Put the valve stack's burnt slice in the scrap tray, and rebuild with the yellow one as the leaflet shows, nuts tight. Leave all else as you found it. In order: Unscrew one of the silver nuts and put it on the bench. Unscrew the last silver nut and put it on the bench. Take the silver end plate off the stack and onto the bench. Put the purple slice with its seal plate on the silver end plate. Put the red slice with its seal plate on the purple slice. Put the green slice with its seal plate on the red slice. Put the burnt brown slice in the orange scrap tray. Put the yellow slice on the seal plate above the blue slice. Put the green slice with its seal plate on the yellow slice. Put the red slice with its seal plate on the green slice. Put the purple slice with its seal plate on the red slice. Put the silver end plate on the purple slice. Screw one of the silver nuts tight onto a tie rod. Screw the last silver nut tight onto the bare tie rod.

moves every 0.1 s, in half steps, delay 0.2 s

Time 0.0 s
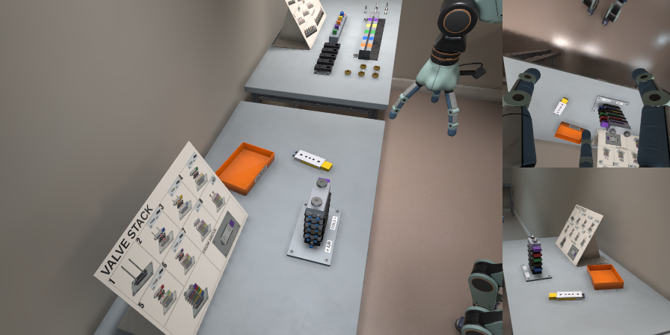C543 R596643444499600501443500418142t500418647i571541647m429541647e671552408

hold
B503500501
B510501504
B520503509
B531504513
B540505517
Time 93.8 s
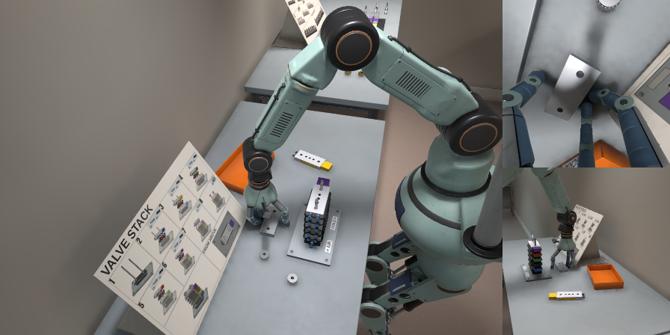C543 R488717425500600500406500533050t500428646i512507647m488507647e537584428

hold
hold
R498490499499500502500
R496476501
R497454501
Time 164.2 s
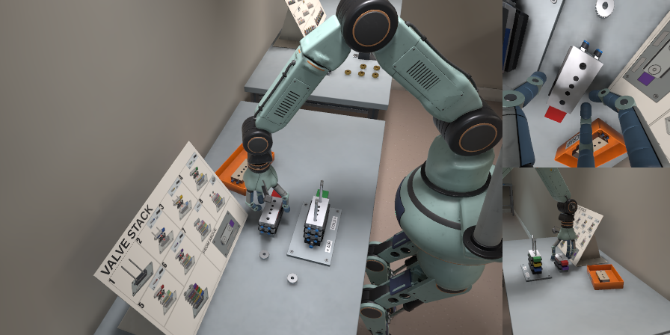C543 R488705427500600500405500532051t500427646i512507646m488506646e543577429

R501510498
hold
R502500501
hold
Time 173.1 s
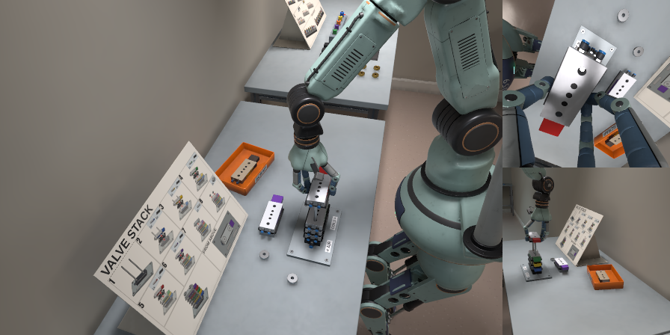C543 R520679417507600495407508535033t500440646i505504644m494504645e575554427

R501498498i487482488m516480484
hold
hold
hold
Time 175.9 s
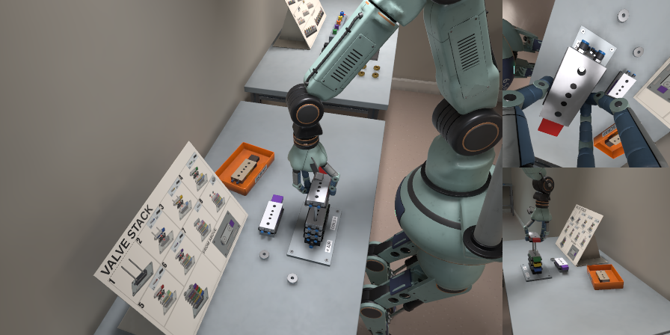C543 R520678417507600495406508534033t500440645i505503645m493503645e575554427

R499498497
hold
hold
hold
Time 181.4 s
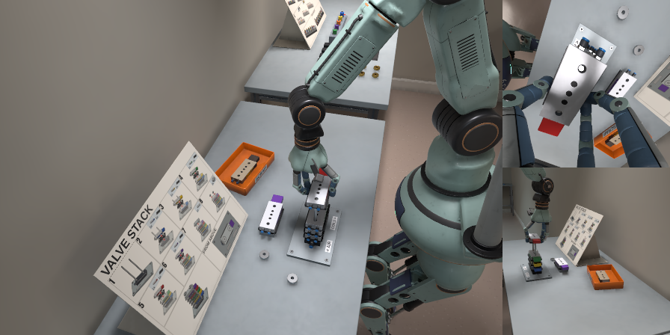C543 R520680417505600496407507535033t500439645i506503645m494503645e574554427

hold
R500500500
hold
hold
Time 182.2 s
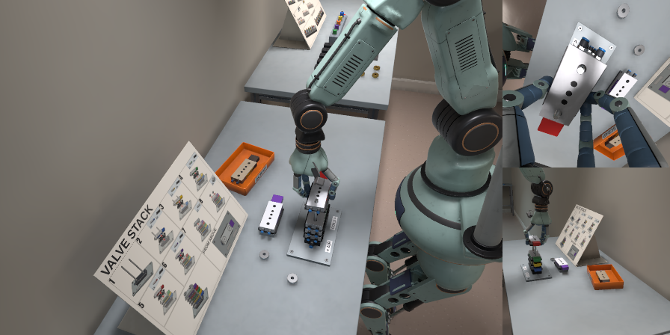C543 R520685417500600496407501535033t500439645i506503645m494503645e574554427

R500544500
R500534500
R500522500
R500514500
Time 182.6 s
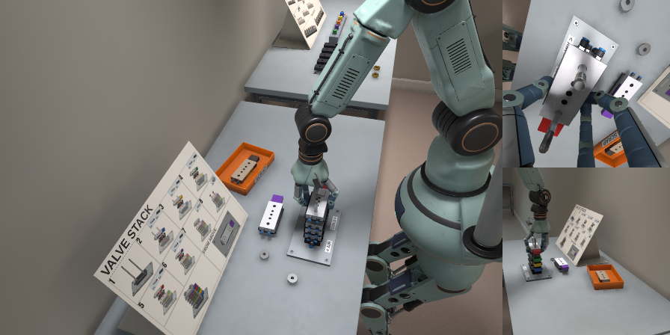C543 R520694417499600496406500535033t500439645i506503645m494503645e567558426

hold
R500502500m513481486
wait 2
Rt500488499i508505501m492505501
Rt500484497i507504500m493504500
Rt500480495
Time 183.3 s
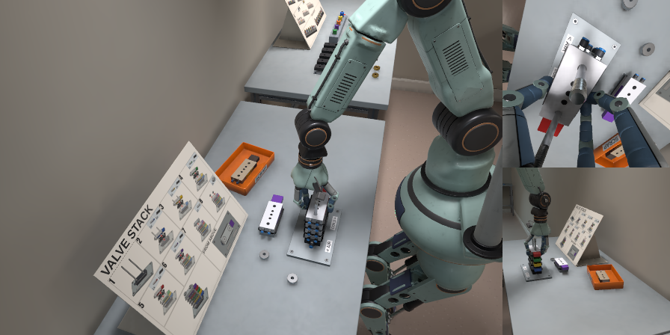C543 R520695417499600496406500535033t500439645i506503645m494503645e566559426

Rt500487497i507504501m493504501
Rt500499502i502502502m498501502
R500500500t500504504i499500501m500500501
Rt500506504m502499501
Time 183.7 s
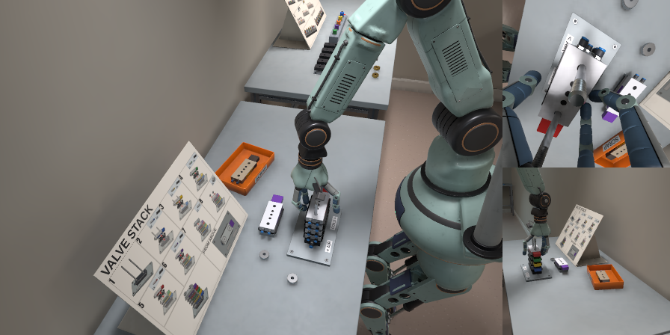C543 R520695417499600496406500535059t500419642i514507645m486507645e565559426

Ri498499500
Rt500503501
Rm501500500
hold
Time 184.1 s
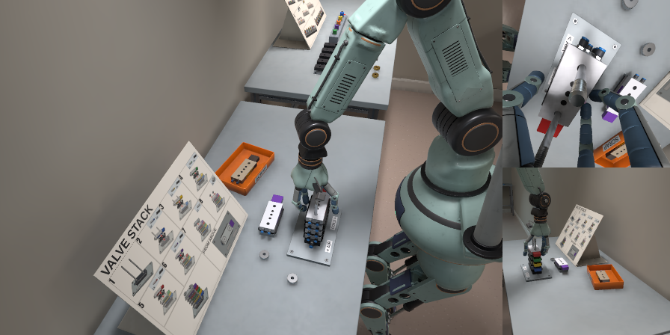C543 R520695417499600496406500535052t500426646i512507646m488507647e565559426

hold
R498490499
R497476501
R497454501
R497432501
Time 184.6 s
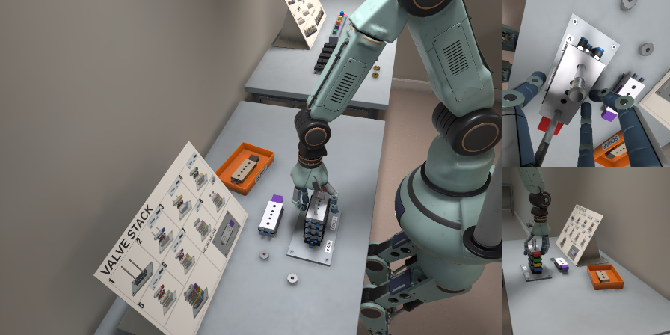C543 R519692417499600496406500535051t500427646i512507646m488507647e567558426

R493416502
R483412505501498498500
R460426511503498499500
R436446519503498499500
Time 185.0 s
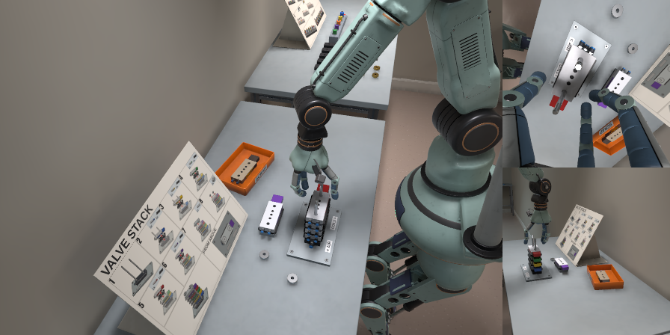C543 R518676418499600496406500535051t500427646i512507646m488507647e579552428

R415476525503498497500
R404504530505496498500
R408532526
R419556524504498501500
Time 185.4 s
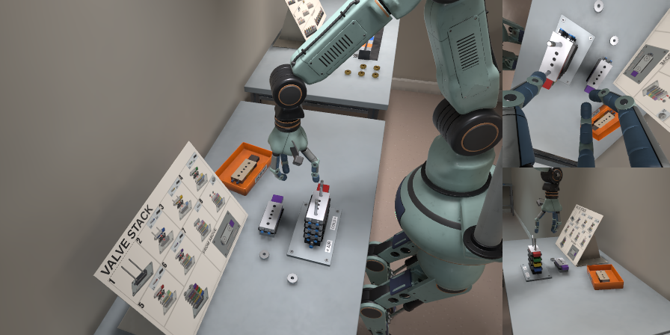C543 R501669423500600498406501533051t500427646i512507646m488507647e571556428

R445578517
R471594509
R488596504
R497588501
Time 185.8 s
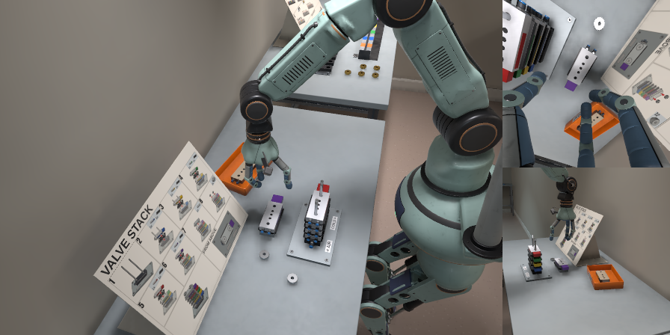C543 R488687427501600500405501532051t500427646i512507646m488507647e554566429

R502566501
R502540501
R502520501
hold
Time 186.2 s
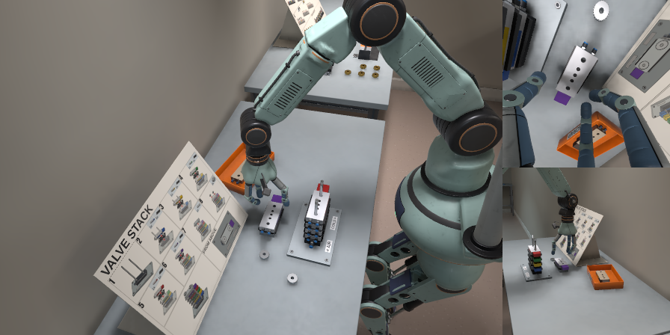C543 R488699427500600500405500532051t500427646i512507646m488507647e547573429

hold
hold
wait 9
R501512498500498500500
R501528498
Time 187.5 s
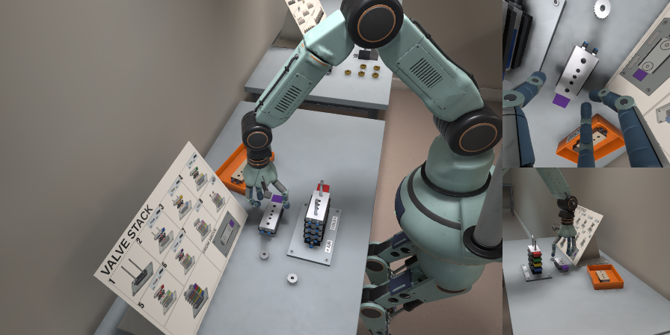C543 R488700427500600500405500532051t500427646i512507646m488507647e546573429

R500544500
R497552501
R500546500
R500536500500500500500
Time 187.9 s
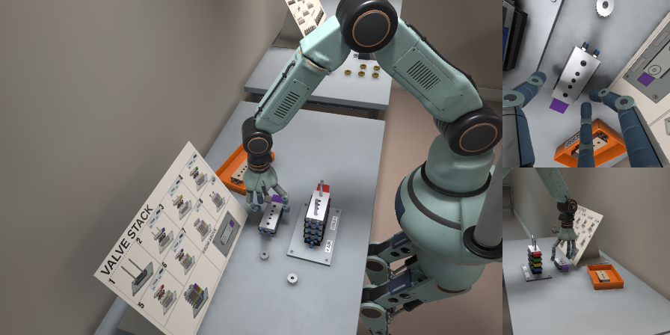C543 R488707427500600500405500531051t500427646i512507646m488507647e542578429

R502528501
R500520500
hold
R500504500
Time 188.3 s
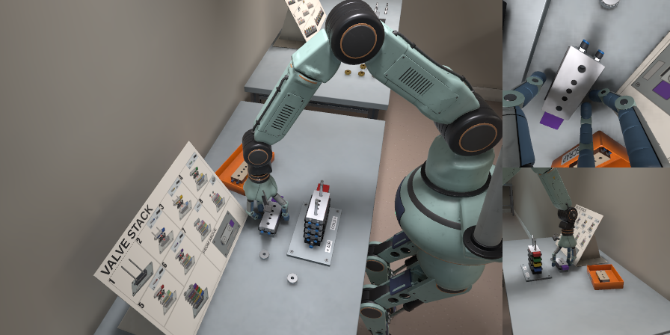C543 R488714427500600500405500531051t500427646i512507646m488507647e539582429

hold
R500500500
hold
hold
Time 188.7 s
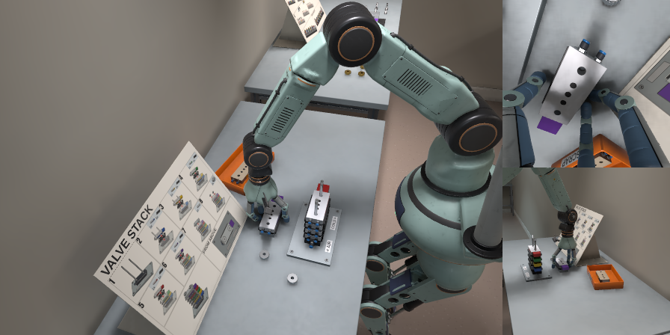C543 R488715427500600500405500531051t500427646i512507646m488507647e538582429

hold
Rt500516500i496498500m504498500
hold
R503500499t500514500i495498500m505497500
Rt500503500i495497500m501499500
Ri495496499
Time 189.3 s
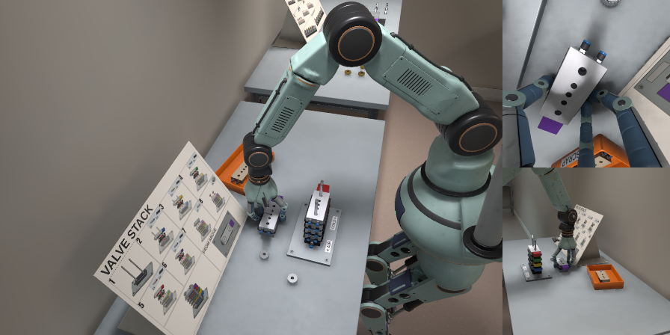C543 R488715427500600500405500531039t500439646i509506647m491506647e539582429

R503500499t500505500i498497498m503497498
Rt500517500i488491491m514491491
R503500499t500528498i478485482m525485482
Rt500535495i472481474m529481474
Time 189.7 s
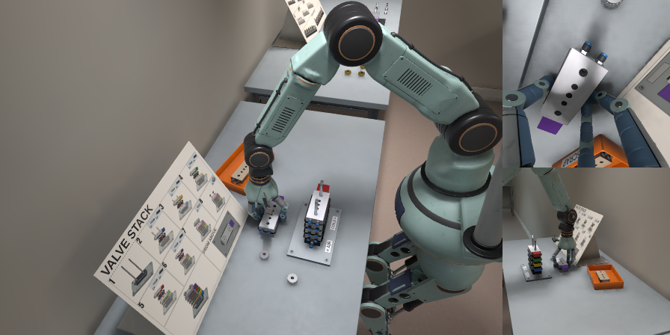C543 R489715427500600500405500531035t500441646i506506646m494506646e539582429

R502498501m527481476
hold
hold
Ri473481476m525481477
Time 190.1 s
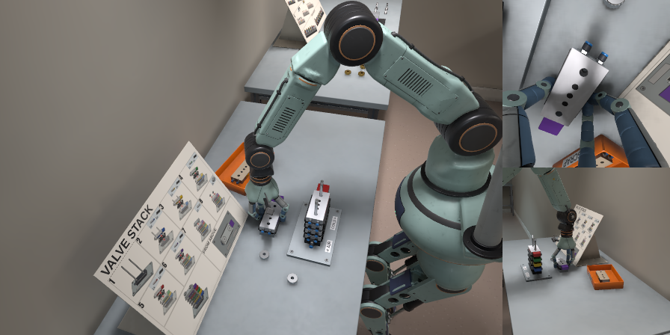C543 R489715427500600500405500531033t500442646i506506646m495506646e539582429

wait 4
R500490500
R500476500
R501456498t500532495i474480476m525480477
R505436498
R517418495499502497500
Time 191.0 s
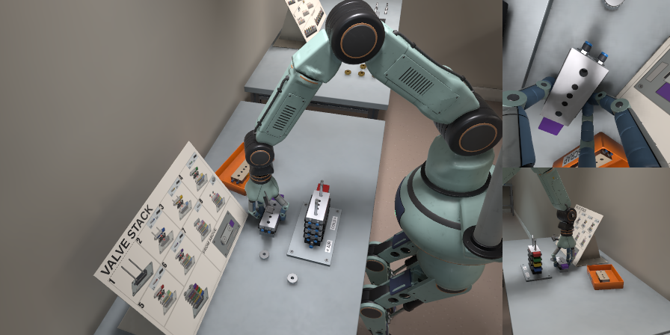C543 R489712427500600500405500531033t500442646i506506646m495506646e541579429

R531408490
R548408483499500496500
R561412479498500495500m524480478
R565414479498500495500
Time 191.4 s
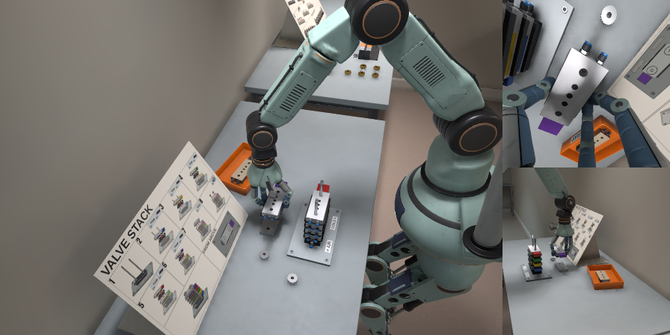C543 R494694425501600500405501532033t500442646i506506646m495505646e554566428

R565412479498500493500
R565416479498500493500
R561422479498500493500i475480477
R553440483
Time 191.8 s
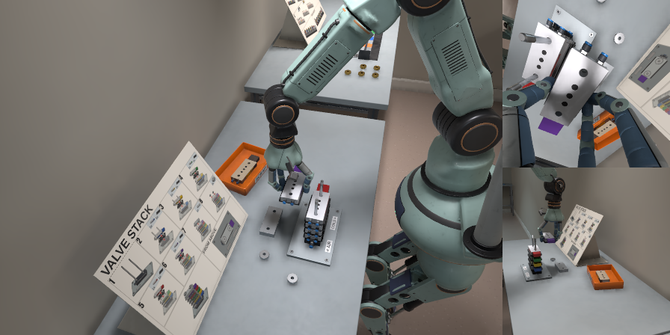C543 R508675421503600498405504532033t500442646i505505646m495505646e573555427

R541464485498500495500
R529500489
R517528493m523479479
R510536497
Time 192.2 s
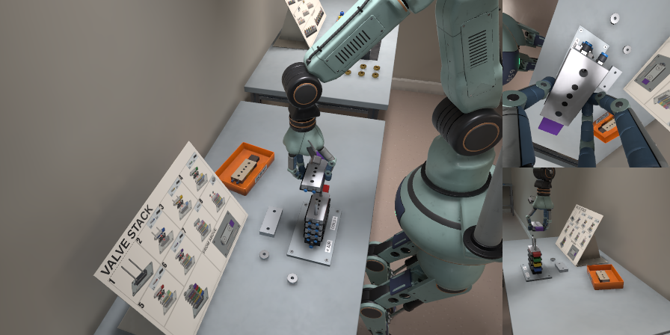C543 R518664417506600497405506532033t500442646i506505646m495505646e583551427

R503526499501500498500
R500514500
Ri476479478
hold
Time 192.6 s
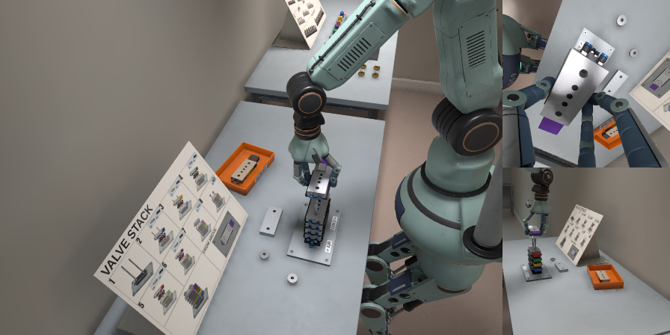C543 R520671416507600497405508532033t500442646i505505646m495505646e580552427

hold
R502502501
R502506501501502498500
R502510501
